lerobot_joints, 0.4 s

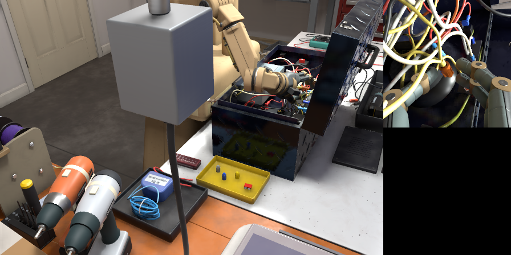R joints -67 67 75 49 84 -154, 18 427 141, -83 35 -43, -32 32 89, 19, tips 0 -17 122, 10 16 123, -10 16 123. Torso joints 445. Camera 991 669 647, -70 -46 -54, -52 85 -5
{"j1.pos": -66.8, "j2.pos": 66.8, "j3.pos": 75.3, "j4.pos": 49.5, "j5.pos": 83.8, "j6.pos": -154.0, "grip.pos": 18, "thumb_x.pos": 0.0, "thumb_y.pos": -17.3, "thumb_z.pos": 122.0, "index_x.pos": 9.7, "index_y.pos": 16.0, "index_z.pos": 123.0, "middle_x.pos": -9.7, "middle_y.pos": 15.7, "middle_z.pos": 123.1, "t1.pos": 444.8}

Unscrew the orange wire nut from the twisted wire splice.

{"j1.pos": -72.0, "j2.pos": 54.7, "j3.pos": 85.4, "j4.pos": 49.8, "j5.pos": 64.5, "j6.pos": -144.8, "grip.pos": 18, "thumb_x.pos": 0.0, "thumb_y.pos": -17.6, "thumb_z.pos": 121.9, "index_x.pos": 9.7, "index_y.pos": 16.6, "index_z.pos": 122.8, "middle_x.pos": -9.7, "middle_y.pos": 15.2, "middle_z.pos": 123.3, "t1.pos": 444.8}
